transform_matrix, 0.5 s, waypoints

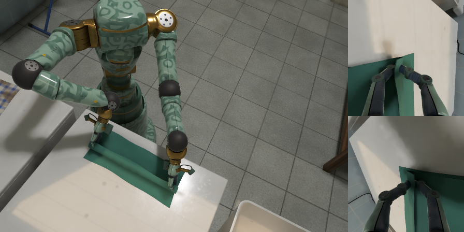R 421 -190 31, 44 -47 -76, -53 55 -64, 0, tips 0 4 93, 0 9 96. L 649 23 30, 63 -21 -74, 47 -65 59, 0, tips 0 -7 92, 0 -9 96. Camera 909 -210 974, -47 30 -83, 33 93 15
right matrix: -0.725 -0.527 0.443 0.421 -0.689 0.553 -0.468 -0.190 0.002 -0.645 -0.765 0.031; gripper: 0.000; thumb: 0.000 0.004 0.093; index: 0.000 0.009 0.096
left matrix: 0.614 0.472 0.633 0.649 0.725 -0.655 -0.215 0.023 0.313 0.590 -0.744 0.030; gripper: 0.000; thumb: 0.000 -0.007 0.092; index: 0.000 -0.009 0.096

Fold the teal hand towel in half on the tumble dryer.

right matrix: -0.726 -0.528 0.441 0.423 -0.687 0.555 -0.468 -0.192 0.002 -0.643 -0.766 0.032; gripper: 0.032; thumb: 0.000 -0.025 0.096; index: 0.000 0.023 0.097
left matrix: 0.613 0.473 0.633 0.650 0.725 -0.655 -0.214 0.021 0.313 0.590 -0.744 0.032; gripper: 0.032; thumb: 0.000 0.025 0.096; index: 0.000 -0.024 0.097
